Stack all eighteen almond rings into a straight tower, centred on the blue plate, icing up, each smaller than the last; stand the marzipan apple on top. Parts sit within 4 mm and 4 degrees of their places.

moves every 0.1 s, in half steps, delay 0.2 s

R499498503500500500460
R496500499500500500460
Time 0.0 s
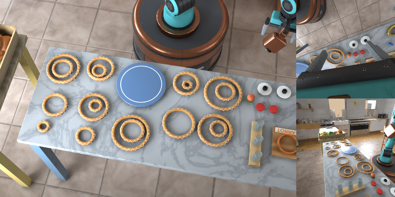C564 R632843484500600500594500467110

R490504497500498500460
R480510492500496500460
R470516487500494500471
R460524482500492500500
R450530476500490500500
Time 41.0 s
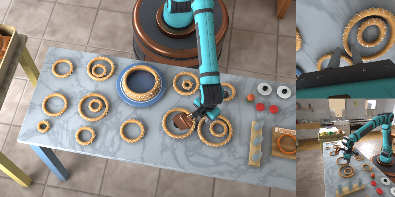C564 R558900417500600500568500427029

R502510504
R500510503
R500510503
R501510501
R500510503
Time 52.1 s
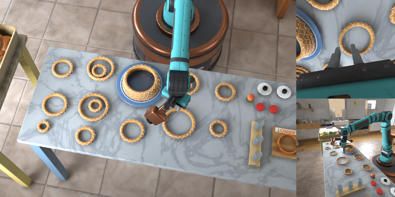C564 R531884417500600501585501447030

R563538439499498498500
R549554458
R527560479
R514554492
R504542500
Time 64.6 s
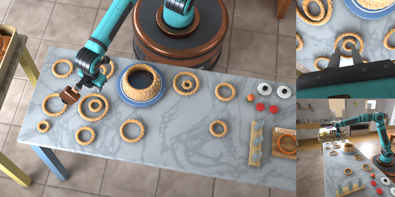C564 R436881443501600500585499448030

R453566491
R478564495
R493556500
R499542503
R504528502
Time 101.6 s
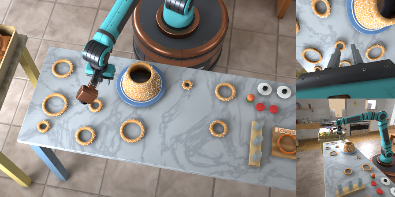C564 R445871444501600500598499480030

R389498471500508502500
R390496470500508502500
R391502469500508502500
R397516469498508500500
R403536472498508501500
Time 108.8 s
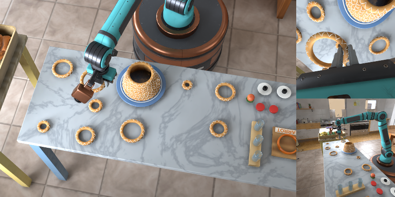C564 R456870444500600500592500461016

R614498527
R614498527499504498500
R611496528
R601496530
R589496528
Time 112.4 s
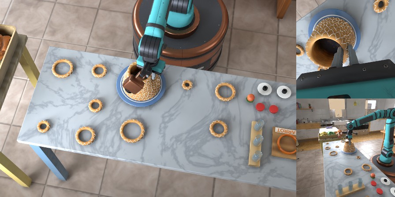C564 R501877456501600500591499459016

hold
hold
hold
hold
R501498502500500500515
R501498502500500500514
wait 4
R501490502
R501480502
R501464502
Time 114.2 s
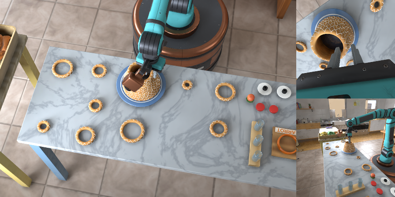C564 R500868452501600500591499459030

R477498385500510500500
R475498383500510500500
R472498386500512500500
R473498388498512501500
R474504389498512501500
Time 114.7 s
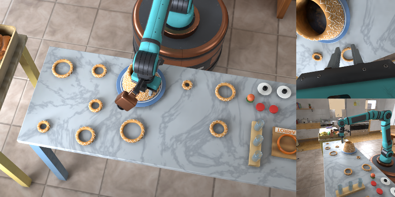C564 R495867427501600500588500452030

R476508389498510501500
R479530394500510500500
R484552402500510500500
R490582428500510500500
R495600456498510501500
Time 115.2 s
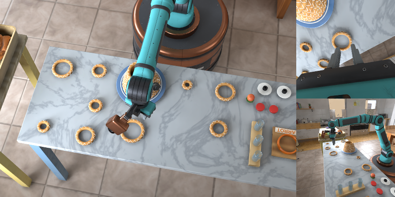C564 R489874401500600501583500444030

R499602484498510501500
R500592497497508500500
R501574504
R501560504
R501540504500500500500
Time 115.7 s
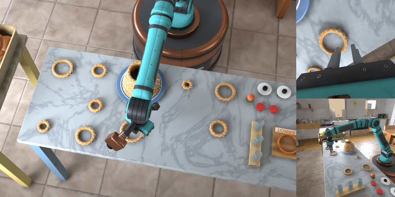C564 R489895397500600500580500440030

R501528502
hold
R498504501
hold
hold
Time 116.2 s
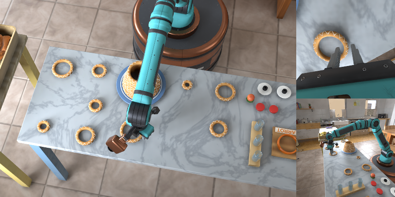C564 R489900397500600500580500440030

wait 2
R501500502
R502506503
R502510503
R501510502
R500510500
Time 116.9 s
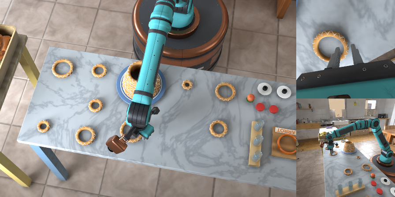C564 R489901397500600500580500440030

R498510501
R500512503
R500510503
R500510503
R500508503
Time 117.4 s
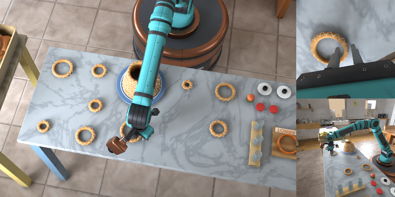C564 R489904397500600500580500440030

R500506503
hold
hold
hold
R500496500500500500494
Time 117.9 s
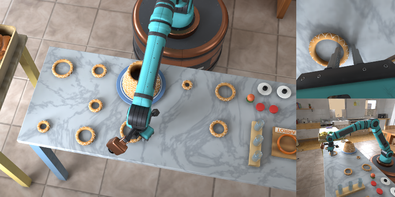C564 R489906397500600500580500440030

hold
R501496502500500500494
hold
R500498503500500500494
hold
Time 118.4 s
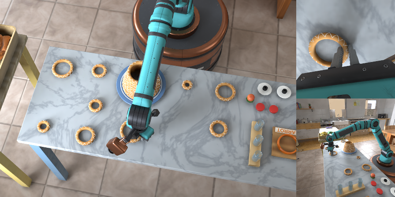C564 R489906397500600500580500440018

R498498501500500500495
hold
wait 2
R501490502
R501480502
R501462502
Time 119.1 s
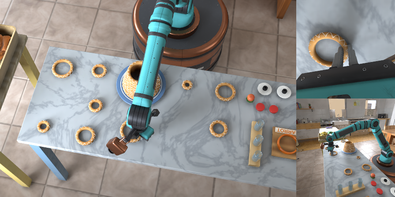C564 R489906397500600500580500440014

R501448502
R500430503
R500416503500498500500
R500398503500496500500
R501386504500494500500
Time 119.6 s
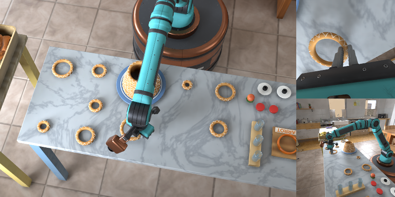C564 R489896397500600500580500440014

R502378513500494500500
R506382528500494500500
R510406559500494500500
R514436590500494500500
R517466612500494500500
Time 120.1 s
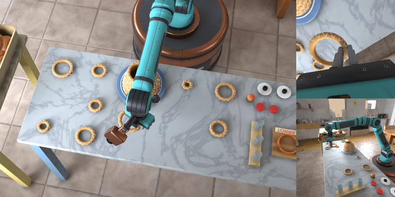C564 R490871400500600500582500443014

R520482619500494500500
R520492621500494500500
R522496622500492500500
R520498625
R519500622500494500500
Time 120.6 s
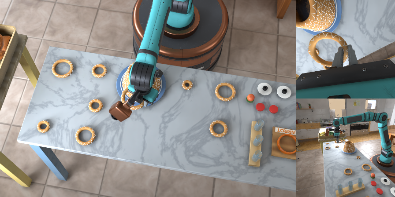C564 R494865424500600500585499447014

R518502611503494501500
R516502597
R515506577
R510510563500500500500
R506514540
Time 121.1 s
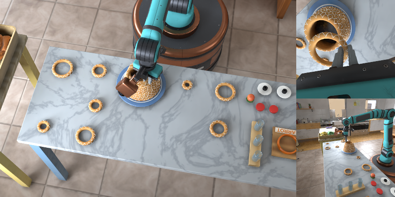C564 R498866449500600500587500451014

R503516521
R501516506
R501512502
R501508502
R501504502
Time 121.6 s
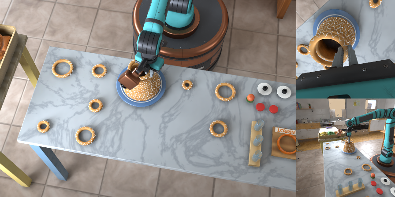C564 R499870455500600500587500451014

hold
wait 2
R501498502
R500500500
R500504500
R500506500
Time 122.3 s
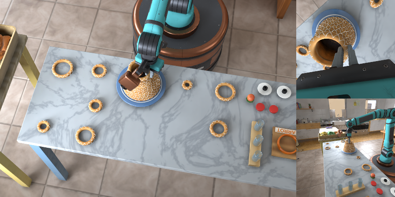C564 R499871455500600500587500451014

R501508502
hold
R501504502
hold
R499502503
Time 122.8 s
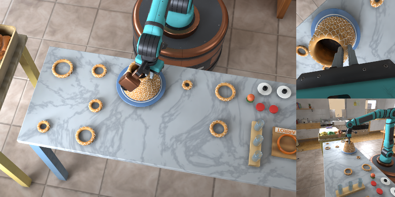C564 R499873455500600500587500451014

hold
R499500503
R501502502
hold
R501498502
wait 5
R498498501500500500516
hold
hold
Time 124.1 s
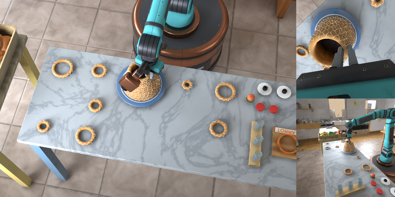C564 R499874455500600500587500451014

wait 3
R501490502
R501480502
R499464503
R493454504
R474450508
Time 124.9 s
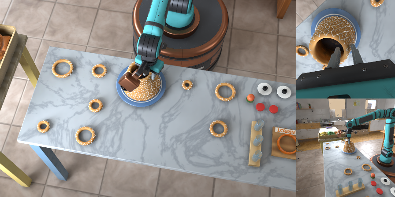C564 R499872455500600500587500451030

R451458514
R422472521
R401488528
R389498531500502500500
R384502531
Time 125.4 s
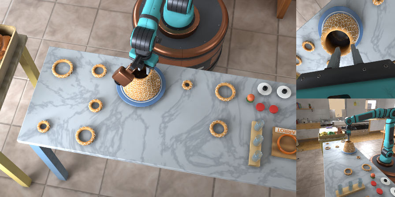C564 R487864458501600500587499451030

R385502529
R389500527501502502500
R389498527501504502500
R389496527
R386496530
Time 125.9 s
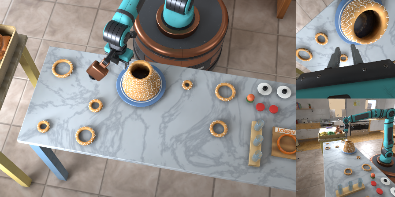C564 R461864464501600500586499449030

R385498529500502500500
R386500531501504502500
R388500530
R387500530499504503500
R387500530
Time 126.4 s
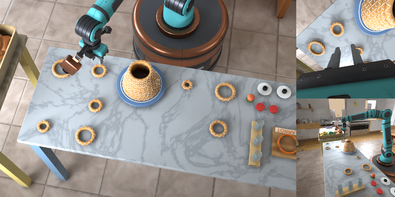C564 R438864470501600500585499447030

R389506530
R397518528501502502500
R411544524501504502500
R429570520
R457594514
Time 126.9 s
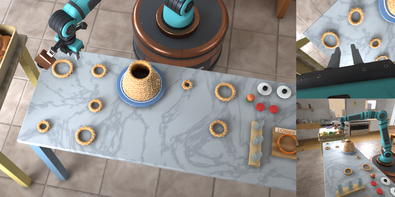C564 R413866476501600500584499446030

R481602508500502500500
R498600504
R502592503
R503576501
R502560499
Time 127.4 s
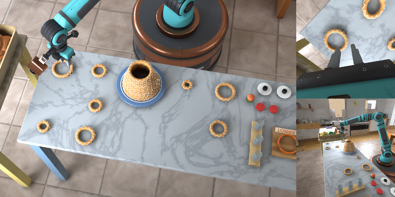C564 R405890479501600500583499444030

R502540499
R502526499
R503512501
hold
hold
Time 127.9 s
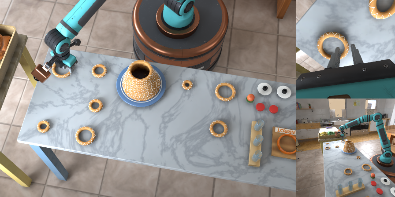C564 R405899478501600500583499444030

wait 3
R503496501
hold
hold
R503500501
R502504499
R502508496
R501510497
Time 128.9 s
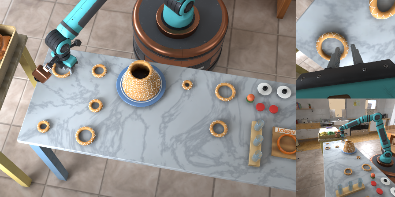C564 R405900478501600500583499444030

R502510499
R500510500
R502510499
R502510499
R503510501
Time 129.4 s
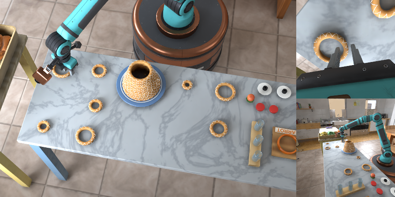C564 R405903477501600500583499444030

R501510502
R501508502
R501504502
hold
hold
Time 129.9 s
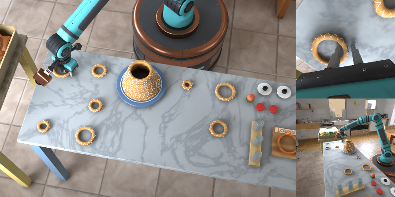C564 R405906477501600500583499444030

hold
R501496502500500500494
hold
R503496501500500500494
R503498501
R503498501499500503494
hold
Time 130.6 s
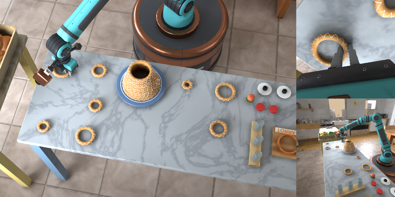C564 R405906477501600500583499444018

hold
R501498502500500500500
R501498502500500500494
hold
hold
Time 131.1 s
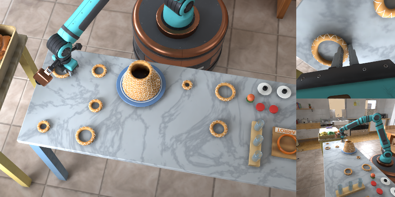C564 R405906477500600500583500444016

R503490501
R503480501
R503462501
R503448501
R503430501
R502416499
